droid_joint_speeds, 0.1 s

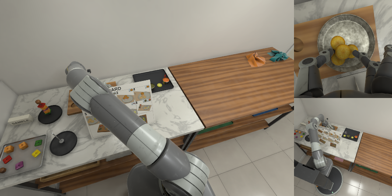R joints -41 64 -26 59 -4 59 116, 768 307 77, 27 -13 -95, -30 -95 4, 58, tips 0 -42 176, 30 121 160, 0 40 178, -30 118 163. Torso joints 803. Base. Camera 14 136 828, 61 -18 -77, -28 -96 0

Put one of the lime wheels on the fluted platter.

[0.08, -0.33, 0.00, 0.42, 0.03, -0.16, -0.17, 0.61, 0.000, 0.000, 0.000, 0.000, 0.000, 0.000, 0.000, 0.000, 0.000, 0.000, 0.000, 0.000, 0.000, 0.000, 0.000, 0.00]
